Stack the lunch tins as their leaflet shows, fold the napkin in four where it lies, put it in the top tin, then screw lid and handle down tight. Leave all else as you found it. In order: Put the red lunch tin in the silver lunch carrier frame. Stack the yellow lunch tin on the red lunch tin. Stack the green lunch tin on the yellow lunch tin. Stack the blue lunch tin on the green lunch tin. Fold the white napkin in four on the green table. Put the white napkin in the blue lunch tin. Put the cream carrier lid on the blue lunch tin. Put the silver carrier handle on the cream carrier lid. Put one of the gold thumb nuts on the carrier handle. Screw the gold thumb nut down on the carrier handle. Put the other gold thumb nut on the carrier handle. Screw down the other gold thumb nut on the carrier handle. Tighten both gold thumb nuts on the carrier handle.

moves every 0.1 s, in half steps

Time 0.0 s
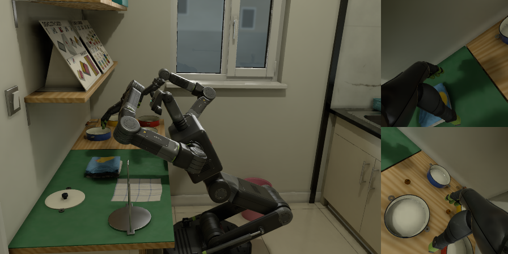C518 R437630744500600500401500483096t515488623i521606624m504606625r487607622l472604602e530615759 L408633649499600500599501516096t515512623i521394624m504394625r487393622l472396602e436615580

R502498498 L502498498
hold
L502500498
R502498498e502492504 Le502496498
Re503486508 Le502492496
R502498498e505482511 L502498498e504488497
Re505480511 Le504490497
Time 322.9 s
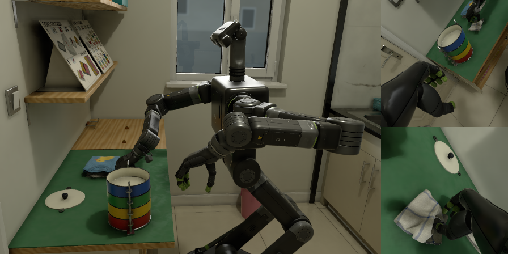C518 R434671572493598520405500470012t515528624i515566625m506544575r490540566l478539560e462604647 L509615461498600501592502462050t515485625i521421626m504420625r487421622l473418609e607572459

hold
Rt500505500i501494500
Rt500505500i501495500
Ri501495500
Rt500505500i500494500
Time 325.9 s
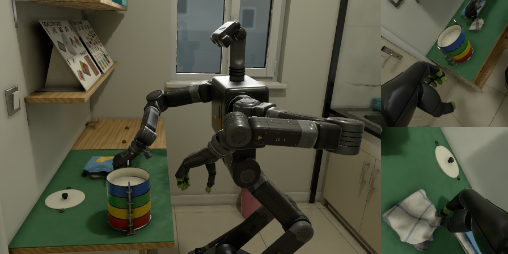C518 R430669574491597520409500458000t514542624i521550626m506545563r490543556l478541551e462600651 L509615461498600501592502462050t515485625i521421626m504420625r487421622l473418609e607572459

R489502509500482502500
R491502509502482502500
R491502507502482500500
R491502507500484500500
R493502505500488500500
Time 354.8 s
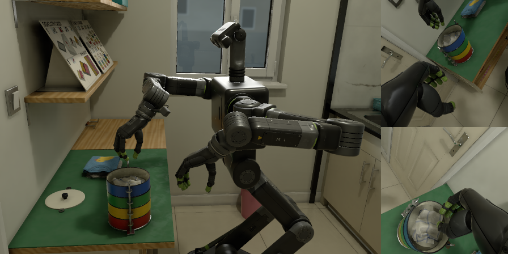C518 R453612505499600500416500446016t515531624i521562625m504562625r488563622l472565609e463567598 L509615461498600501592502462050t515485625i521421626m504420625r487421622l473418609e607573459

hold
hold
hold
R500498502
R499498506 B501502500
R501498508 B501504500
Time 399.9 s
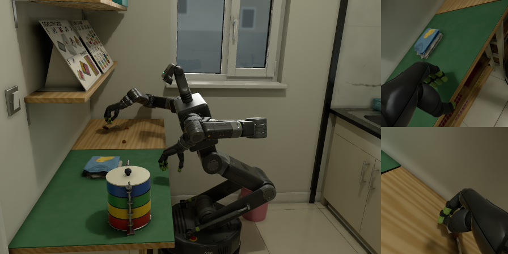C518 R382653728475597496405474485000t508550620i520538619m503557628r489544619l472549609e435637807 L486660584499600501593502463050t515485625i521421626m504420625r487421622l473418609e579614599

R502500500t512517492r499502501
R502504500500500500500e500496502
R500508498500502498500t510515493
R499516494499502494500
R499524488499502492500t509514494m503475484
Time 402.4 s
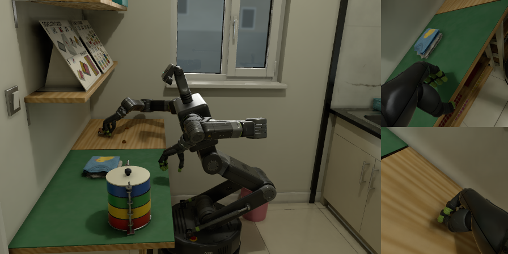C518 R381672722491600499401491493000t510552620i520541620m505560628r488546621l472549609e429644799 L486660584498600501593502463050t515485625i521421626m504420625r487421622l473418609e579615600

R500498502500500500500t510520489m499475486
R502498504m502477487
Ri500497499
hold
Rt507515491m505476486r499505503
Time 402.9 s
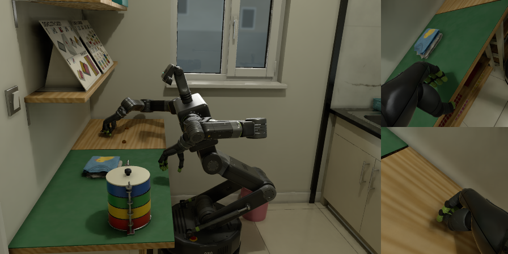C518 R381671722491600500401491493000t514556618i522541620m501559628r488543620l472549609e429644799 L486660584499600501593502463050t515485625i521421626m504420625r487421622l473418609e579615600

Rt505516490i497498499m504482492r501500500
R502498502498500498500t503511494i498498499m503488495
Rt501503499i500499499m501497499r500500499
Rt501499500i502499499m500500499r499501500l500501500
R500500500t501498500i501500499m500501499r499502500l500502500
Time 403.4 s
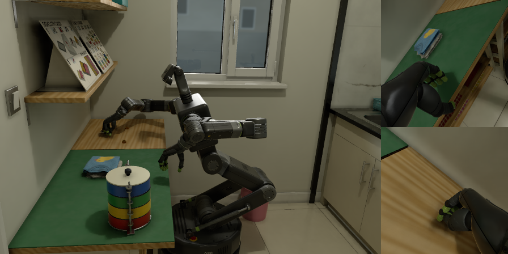C518 R381671722492600499401492493000t513556618i523542620m500561628r488544620l472549609e429644799 L486660584499600501593502463050t515485625i521421626m504420625r487421622l473418609e579615600

Rt501497500i501502500m500501499r499503501l500503500
Rt501496500i502503500m500502499r500504500l500503500
Rt501486504i503511503m501503498r498515503l500510500
Rt501477506i502519505m502507498r498526502l500513500
Rt502473506i500521504m504510497r500527502l500517500
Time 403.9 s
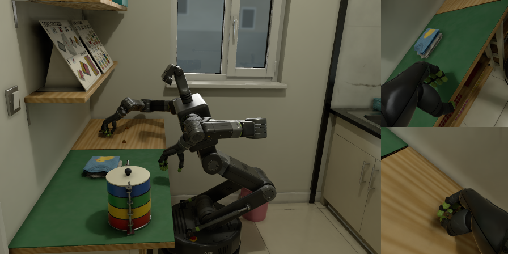C518 R381672722492600499401492493011t514539622i525556624m501574628r487557619l472562609e429644799 L486660584499600501593502463050t515485625i521421626m504420625r487421622l473418609e579615600

Rt502479504i497518503m504505496r500528500
Rm504498495r502523500l501509500
Rt500495501i497506501m502493497r502518500
Rt500497500m501490497r501511500
Rm500489498r501509500l500501500
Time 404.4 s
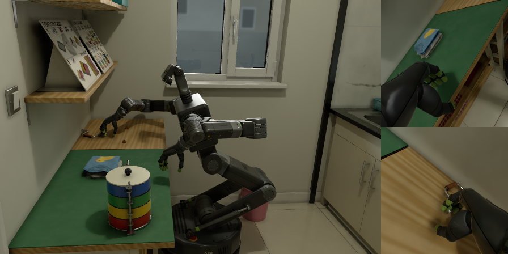C518 R381672722492600499401492493036t515523624i521571626m506577624r489581619l473574609e429644799 L486660584499600501593502463050t515485625i521421626m504420625r487421622l473418609e579615600

Rm499491499r501506501
Rm500491499r500504502
Rm499491499r500502502
Rm499491498r500502502
R502496502r500500502
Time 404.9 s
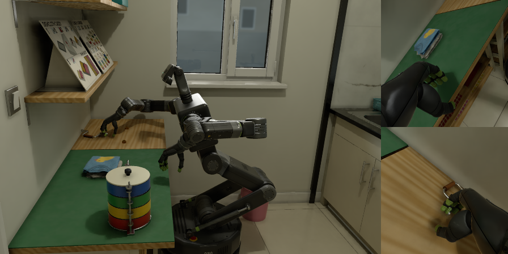C518 R381672722492600499401492493034t515522624i521571626m506571624r488581621l473574609e429644799 L486660584499600501593502463050t515485625i521421626m504420625r487421622l473418609e579615600

R502490500m498494499r500499502
R500478500r500496501
R500464500r501494501
R502454504m498499500r501494500
R505450509500500498500m498501500r501495500
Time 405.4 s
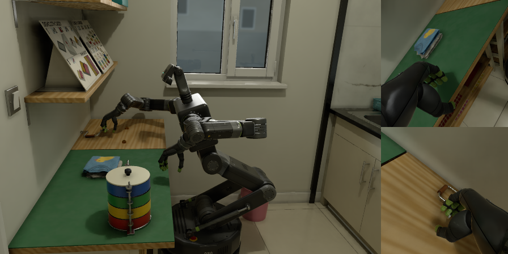C518 R381665722492600499401492493032t515522624i521571626m504566624r488574623l473574609e428641798 L486660584499600501593502463050t515485625i521421626m504420625r487421622l473418609e579615600

R507454513500500496500m498502501r500496499
R508458517501500494500m499503501
R508468517501500492500m500503501
R505480513m500503501r501499499
Rm500503500
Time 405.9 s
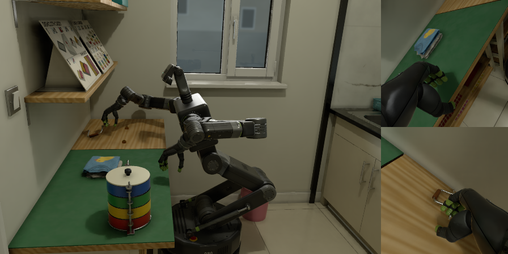C518 R383657726497600500400497493034t515522624i521571626m503570625r488571622l473574609e428637799 L486660584499600501593502463050t515485625i521421626m504420625r487421622l473418609e579615600

Rm500503500
hold
hold
R504502500m501501500r500501500
R506506499
R512512499500500498500
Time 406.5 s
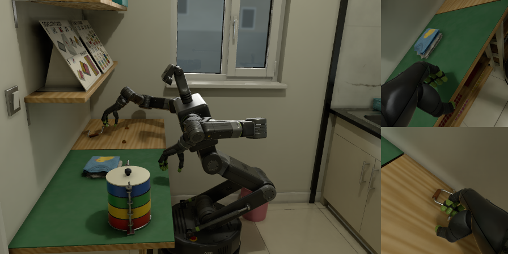C518 R383657726497600500400497493035t515522624i521571626m504572625r488571621l473574609e428637799 L486660584499600501593502463050t515485625i521421626m504420625r487421622l473418609e579615600

R518520498m500499500
R524526499500500498500
R531530496500500498500
R535528494500500498500e505506507
R537526494
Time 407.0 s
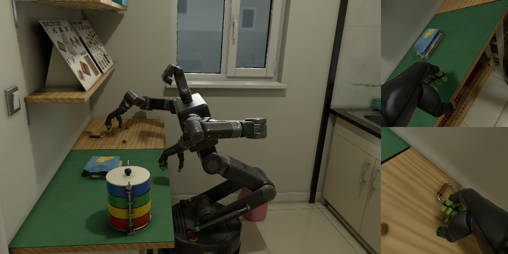C518 R390664724499600500400499493034t515522624i521571626m504571625r488572621l473574609e429640800 L486660584499600501593502463050t515485625i521421626m504420625r487421622l473418609e579615600

R539522495
R543520493500500498500
R545516493
R547514492
R543512493
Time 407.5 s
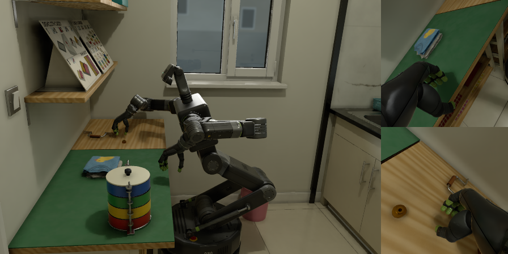C518 R400669722500600500400500493034t515522624i521571626m504571625r488572621l473574609e430642800 L486660584499600501593502463050t515485625i521421626m504420625r487421622l473418609e579615600

R539508493
R531506494
R523504497
R512502499
hold
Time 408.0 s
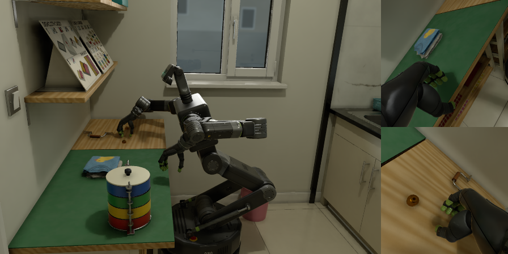C518 R407671721500600500400500493034t515522624i521571626m504571625r488572621l473574609e429644799 L486660584499600501593502463050t515485625i521421626m504420625r487421622l473418609e579615600

hold
hold
R498492504500496500500
R493484505500490500500
R487472510500480500500
R482466512500472500500
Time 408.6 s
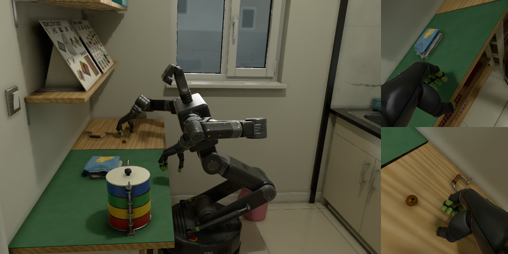C518 R406669721500600500401500488034t515522624i521571626m504571625r488572621l473574609e431642801 L486660584499600501593502463050t515485625i521421626m504420625r487421622l473418609e579615600

R478464513498468500500
R478466513498464500500
R476474513500462500500
R474482513500460502500e525490527
R472490513500462500500
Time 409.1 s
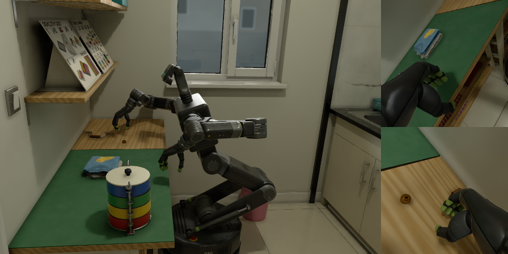C518 R400661725500600500411500455034t515522624i521571626m504571625r488572621l473574609e437639809 L486660584499600501593502463050t515485625i521421626m504420625r487421622l473418609e579615600

R470492513498462500500
R471496511498462500500
R473498511498462502500
R473498509500462502500
R473498507500462502500
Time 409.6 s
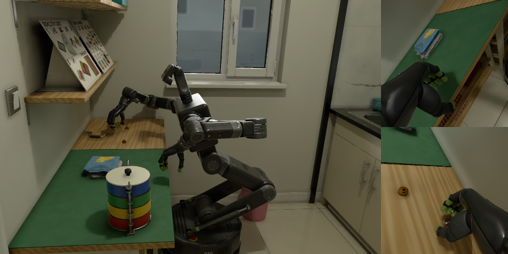C518 R392660727500600500431500427034t515522624i521571626m504571625r488572621l473574609e439640811 L486660584498600501593502463050t515485625i521421626m504420625r487421622l473418609e579615600

R473500507500460500500
R475500507500462500500
R473500509500462500500
R473500509500460500500
R475502507500462500500
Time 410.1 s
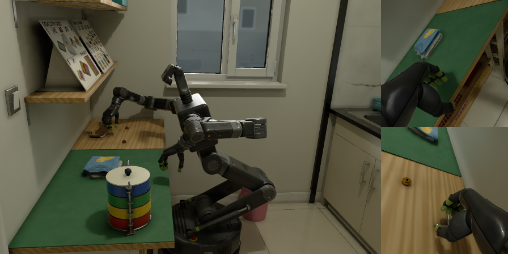C518 R385661729500600500460500408034t515522624i521571626m504571625r488572621l473574609e436642808 L486660584498600501593502463050t515485625i521421626m504420625r487421622l473418609e579615600

R475502507500462502500
R477502507500464502500e481498478
R479502506500468500500
R485502506500476500500
R491502505500484500500
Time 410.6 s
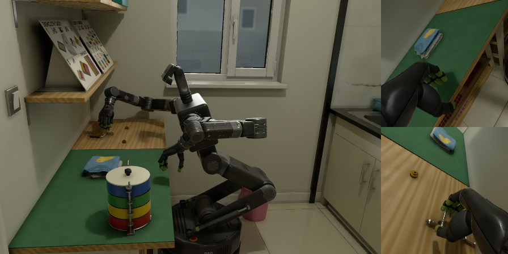C518 R379662730500600499487499401034t515522624i521571626m504571625r488572621l473574609e432642802 L486660584499600501593502463050t515485625i521421626m504420625r487421622l473418609e579614600

R496498503
hold
hold
hold
Rt500499500i500502500
Rt500492501i501510501m500506501r500495498l500499500
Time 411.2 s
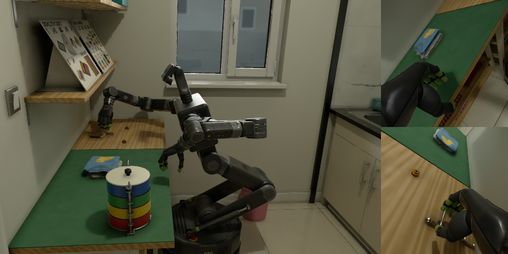C518 R378662731500600499492500400036t515522624i521573626m504571625r488571621l473574609e431642802 L486660584499600501593502463050t515485625i521421626m504420625r487421622l473418609e579614600

Rt500480502i502522502m501517502r500481487l503485496
Rt500471500i502526500m502528501r502471467l506468480
Rt500475497i502522497m502527499r502475454l506468462
Rt500485497i501512497m501518498r502490462l502483458
Rr500499480
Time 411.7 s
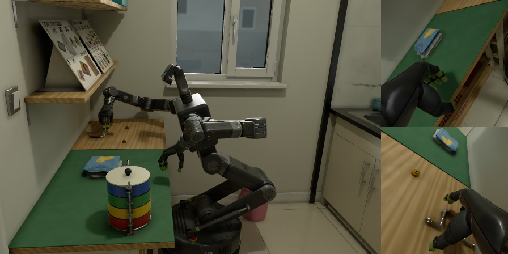C518 R378662731500600499492499400096t515489623i524604625m506605626r490540570l479538566e431642802 L486660584499600501593502463050t515485625i521421626m504420625r487421622l473418609e579614600

Ri500502499l500501489
Rr500500498l500501497
Rt500510501i500495501m500494500r500500498
R500500502t500511501i500491500m500489500l501500499
R500504504t500512501i500492500m500488500
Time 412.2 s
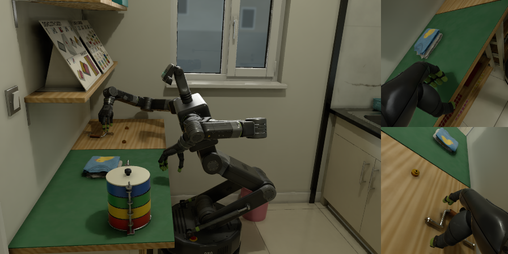C518 R378662731500600499492500400084t515498624i523595627m506598625r490540566l479539560e431642802 L486660584499600501593502463050t515485625i521421626m504420625r487421622l473418609e579614600

R499510506500498500500t500512500i500494499m500488500
R501514506t500513500i500493499m500488500
R501516506502498500500t500512500i500491499m500488500
R501516506t500512500i500490500m500488500
R502516504t500510500i500488500m500488500
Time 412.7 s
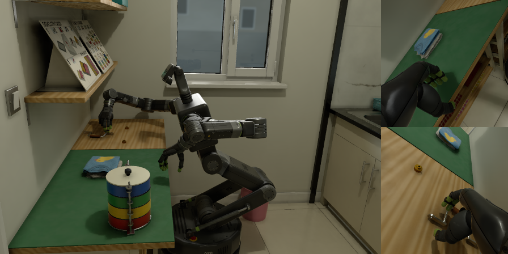C518 R378666732500600500493500400053t515514625i523583625m506581625r490540566l479539560e432644802 L486660584499600501593502463050t515485625i521421626m504420625r487421622l473418609e579614600

R502516504t500509500i500488500m500488500
R502516502t500509500i500488500m500488500
R502514502t500508500m500495500
R500514502500498502500t500503500i500495500m500496500
R500512502i500499500m500499500
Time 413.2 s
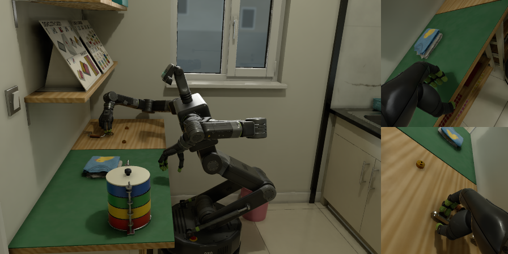C518 R378671733500600500494500400026t515526625i523567626m506566625r490540566l479539560e433646803 L486660584499600501593502463050t515485625i521421626m504420625r487421622l473418609e579614600

R500508500t501507498i500495499m500494498r500500499l500500499
R502502500t500502500i500498500m500499500r501500500l500500501
R502500500t500506499i500496499m500497499r500500499l500500499
Rt500498501i500501500m500502501r500500501l500500501
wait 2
R502498498t500505500i500496500m500495500
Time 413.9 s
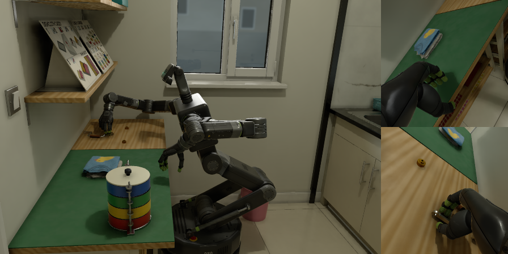C518 R378672733500600500494500400022t515529625i523565625m506565625r490540566l478539560e433646803 L486660584499600501593502463050t515485625i521421626m504420625r487421622l473418609e579614600

R500498496i500496500
Rt500506500i500496500m500495500
R502498500t500505500i500496500m500495500
Rt500504500i500496500m500495500
Rt500505500i500496500m500495500
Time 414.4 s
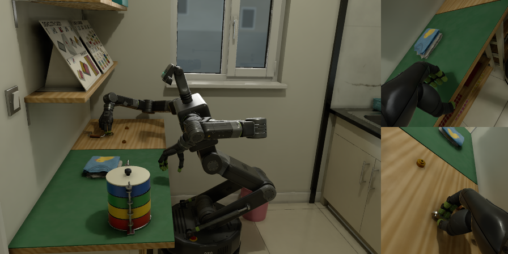C518 R378672732500600500494500400006t515537625i523559625m506557626r490540566l478539560e433647803 L486660584499600501593502463050t515485625i521421626m504420625r487421622l473418609e579614600

Rt500505500i500496500m500495500
Rt499500500i500496500m500495500
Rt500499499i500495500m500499499
Ri500495500m500500499
Rt501510498i500498499m500495498r500500499l500500499
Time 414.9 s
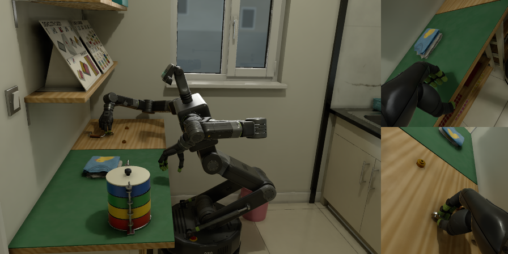C518 R378672732500600500494500400003t515536625i524553626m506554626r490540566l478539560e433647803 L486660584499600501593502463050t515485625i521421626m504420625r487421622l473418609e579614600

Rt502523492i498494496m499489495r500500497l501500497
Rt504533485i497488494m499484492
Rt504534483i496485493m498482490r500500497l501501497
Rr500500497l501500497
Rr500500497l501500498
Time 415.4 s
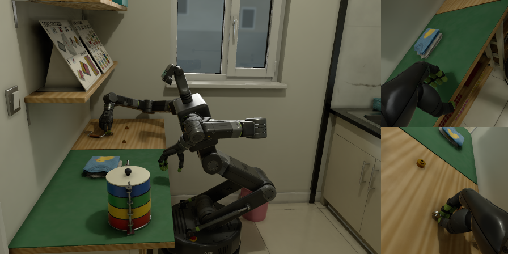C518 R378672732500600500494500400000t515540624i520554625m507553626r490540562l479540556e433647803 L486660584499600501593502463050t515485625i521421626m504420625r487421622l473418609e579614600

Rr500500497l500500498
Rr500500497l500500498
R500496500
R500492500r500501498l500501498
R500486500
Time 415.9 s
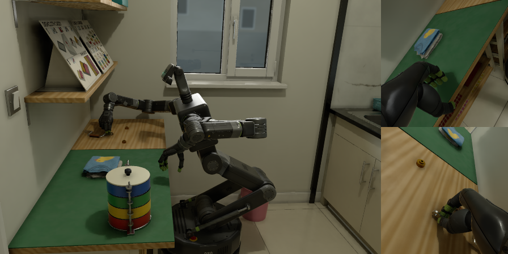C518 R378672732500600500494500400000t516540624i520554625m507552626r490540558l479540553e432646802 L486660584499600501593502463050t515485625i521421626m504420625r487421622l473418609e579614600

R502484502t502532484r500501498
R502482502
R504480502m497483489r499501499l500501499
R508480501
R512480499
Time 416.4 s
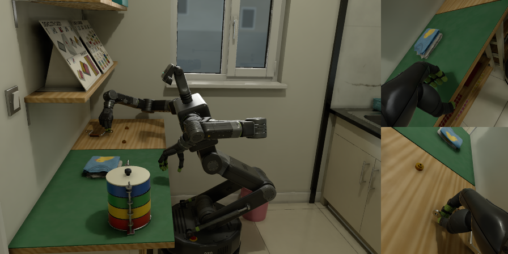C518 R378668732500600500494500400000t516540624i520554625m507552626r490541557l478541552e432645802 L485660584499600501593502463050t515485625i521421626m504420625r487421622l473418609e579614600

R516478498t501532484m497482489r500502499
R516478498
R516484498
R514490498
R508494499
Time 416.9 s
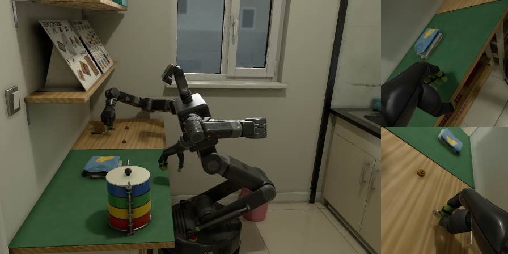C518 R382664732500600501494501400000t516540624i519554625m507552626r490543556l478541551e433644804 L486660584499600501593502463050t515485625i521421626m504420625r487421622l473418609e579614600

hold
hold
B500504500
Rt500532484m498482488 B500516500
B501533500
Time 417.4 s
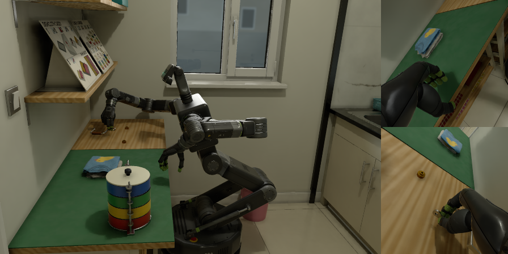C518 R382664730500600500494500400000t515540624i519554625m506552626r490543556l478541551e433644801 L486659583499600500593501463050t515485625i521421626m504420625r487421622l473418609e579614597

B501546500
B501551501
B501547501
B501537501
Rt499531484i501483492 B500521500
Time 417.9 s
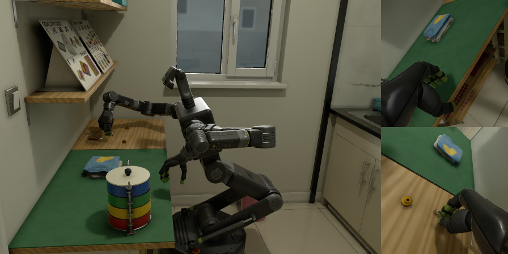C518 R385664703500600501494501400000t515541624i520554625m506552626r490543556l478541551e436644777 L489660556498600501593502463050t515485625i521421626m504420625r487421622l473418609e582614574

hold
Ri498488494
Rt503531484i495499499m499478486
Rt509530485
R503496492500500500500t510529486i498495498m499476485
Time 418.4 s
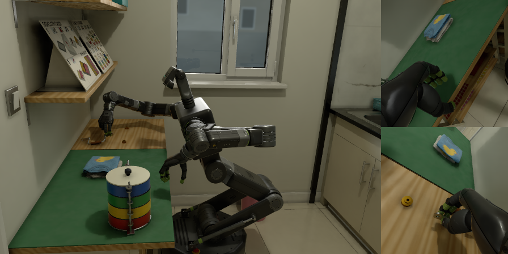C518 R385664704500600500494500400000t509542623i524553624m506555627r490543556l478541551e436644776 L489660557499600501593502463050t515485625i521421626m504420625r487421622l473418609e582614572

R502496498i497491496
Ri497488495m499477485
hold
hold
Rt509528487i496489496
hold
